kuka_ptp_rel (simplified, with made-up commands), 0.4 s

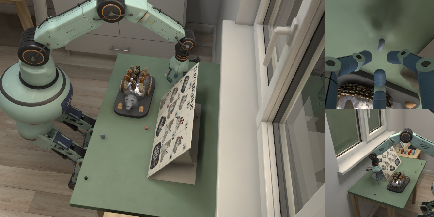R joints -13 44 75 0 59 106, 531 140 67, -14 1 -99, -6 -100 0, 25, tips 0 -21 146, 18 10 146, -17 10 146. Torso joints 205. Base. Camera 587 -961 1210, -6 62 -78, 99 13 2

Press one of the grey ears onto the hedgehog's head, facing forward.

PTP_REL {A1 0.06, A2 1.77, A3 -0.82, A4 0.00, A5 -0.93, A6 -0.05}
GRIP(26.6)
